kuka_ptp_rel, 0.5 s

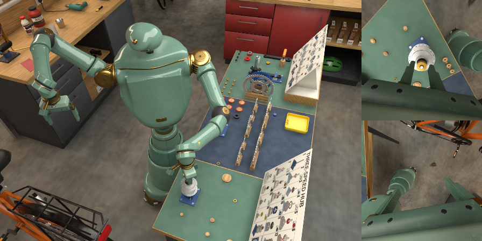R joints 18 138 -9 116 164 -93 39, 306 -420 1269, 0 0 -100, 0 -100 0, 110. L joints 71 13 -63 70 106 -126 -165, 543 92 1013, 0 0 -100, -98 -20 0, 34. Torso joints 408. Base. Camera 1226 52 2143, -68 3 -73, 13 99 -8

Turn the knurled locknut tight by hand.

R: PTP_REL {A1 -0.18, A2 -0.11, A3 0.01, A4 0.04, A5 -0.20, A6 0.17, A7 0.02}
L: PTP_REL {A1 12.57, A2 5.04, A3 -7.48, A4 11.37, A5 19.69, A6 -5.35, A7 25.17}
L: GRIP(72.8)
SET_torso({t1 1.0})
